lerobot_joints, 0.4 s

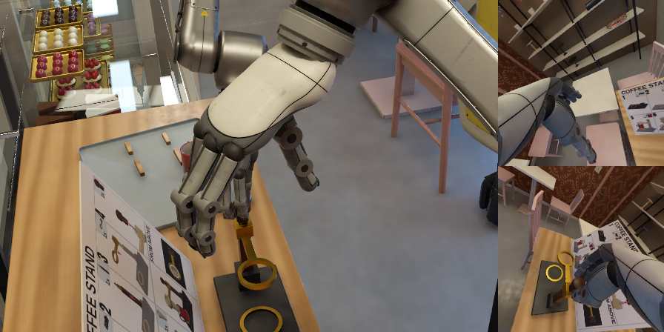R joints 101 87 -117 126 -104 24 -155, 474 -245 196, 0 0 -100, 77 64 0, 24, tips 15 30 134, 26 70 135, 7 71 135, -11 43 71. L joints 88 44 -43 105 66 -109 69, 663 93 506, 0 0 -100, -100 0 0, 104, tips 9 10 133, 25 -112 135, 7 -113 135, -11 -113 131. Torso joints 833. Base. Camera 921 519 899, -42 -69 -58, -83 56 -7
{"right_j1.pos": 100.5, "right_j2.pos": 87.0, "right_j3.pos": -117.4, "right_j4.pos": 125.7, "right_j5.pos": -103.8, "right_j6.pos": 24.2, "right_j7.pos": -154.7, "right_grip.pos": 23, "right_thumb_x.pos": 15.2, "right_thumb_y.pos": 30.1, "right_thumb_z.pos": 134.3, "right_index_x.pos": 25.8, "right_index_y.pos": 70.2, "right_index_z.pos": 135.2, "right_middle_x.pos": 6.7, "right_middle_y.pos": 70.7, "right_middle_z.pos": 135.2, "right_ring_x.pos": -10.9, "right_ring_y.pos": 43.2, "right_ring_z.pos": 71.0, "left_j1.pos": 88.1, "left_j2.pos": 43.5, "left_j3.pos": -43.3, "left_j4.pos": 105.5, "left_j5.pos": 65.9, "left_j6.pos": -108.6, "left_j7.pos": 69.1, "left_grip.pos": 100, "left_thumb_x.pos": 8.8, "left_thumb_y.pos": 9.9, "left_thumb_z.pos": 133.1, "left_index_x.pos": 24.9, "left_index_y.pos": -112.5, "left_index_z.pos": 134.8, "left_middle_x.pos": 6.5, "left_middle_y.pos": -112.5, "left_middle_z.pos": 135.3, "left_ring_x.pos": -11.3, "left_ring_y.pos": -113.2, "left_ring_z.pos": 131.3, "t1.pos": 833.2, "forward.pos": 0.0, "left.pos": 0.0, "turn_left.pos": 0.0}

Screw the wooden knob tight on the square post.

{"right_j1.pos": 100.5, "right_j2.pos": 87.0, "right_j3.pos": -117.4, "right_j4.pos": 125.7, "right_j5.pos": -103.9, "right_j6.pos": 24.2, "right_j7.pos": -154.6, "right_grip.pos": 7, "right_thumb_x.pos": 17.4, "right_thumb_y.pos": 52.7, "right_thumb_z.pos": 126.9, "right_index_x.pos": 24.3, "right_index_y.pos": 58.9, "right_index_z.pos": 131.7, "right_middle_x.pos": 6.3, "right_middle_y.pos": 60.9, "right_middle_z.pos": 131.0, "right_ring_x.pos": -10.9, "right_ring_y.pos": 43.6, "right_ring_z.pos": 65.5, "left_j1.pos": 88.1, "left_j2.pos": 43.5, "left_j3.pos": -43.3, "left_j4.pos": 105.5, "left_j5.pos": 65.9, "left_j6.pos": -108.6, "left_j7.pos": 69.1, "left_grip.pos": 100, "left_thumb_x.pos": 8.8, "left_thumb_y.pos": 9.9, "left_thumb_z.pos": 133.1, "left_index_x.pos": 24.9, "left_index_y.pos": -112.5, "left_index_z.pos": 134.8, "left_middle_x.pos": 6.5, "left_middle_y.pos": -112.5, "left_middle_z.pos": 135.3, "left_ring_x.pos": -11.3, "left_ring_y.pos": -113.2, "left_ring_z.pos": 131.3, "t1.pos": 833.2, "forward.pos": 0.0, "left.pos": 0.0, "turn_left.pos": 0.0}
